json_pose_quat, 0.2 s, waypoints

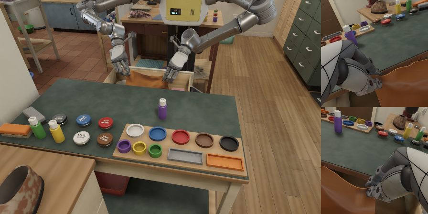R 587 -249 833, 14 38 -92, 99 -9 11, 0, tips 17 42 136, 25 54 136, 6 52 136, -11 52 131. L 608 -40 831, 10 -37 -92, -98 10 -15, 0, tips 18 -45 134, 25 -58 137, 6 -54 135, -11 -52 131. Base. Camera 1506 62 1376, -77 -11 -63, -15 99 0
{"right": {"position": [0.587, -0.249, 0.833], "rotation": [0.092, -0.716, -0.667, -0.184], "gripper": 0.000, "thumb": [0.017, 0.042, 0.136], "index": [0.025, 0.054, 0.136], "middle": [0.006, 0.052, 0.136], "ring": [-0.011, 0.052, 0.131]}, "left": {"position": [0.608, -0.040, 0.831], "rotation": [0.088, 0.648, -0.735, 0.177], "gripper": 0.000, "thumb": [0.018, -0.045, 0.134], "index": [0.025, -0.058, 0.137], "middle": [0.006, -0.054, 0.135], "ring": [-0.011, -0.052, 0.131]}, "base": [0.000, 0.000, 0.000]}

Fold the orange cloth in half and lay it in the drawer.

{"right": {"position": [0.594, -0.250, 0.825], "rotation": [0.084, -0.714, -0.669, -0.188], "thumb": [0.019, 0.059, 0.130], "index": [0.023, 0.044, 0.132], "middle": [0.006, 0.048, 0.134]}, "left": {"position": [0.614, -0.040, 0.824], "rotation": [0.084, 0.647, -0.736, 0.182], "thumb": [0.018, -0.057, 0.130], "index": [0.023, -0.047, 0.133], "middle": [0.006, -0.052, 0.134]}}
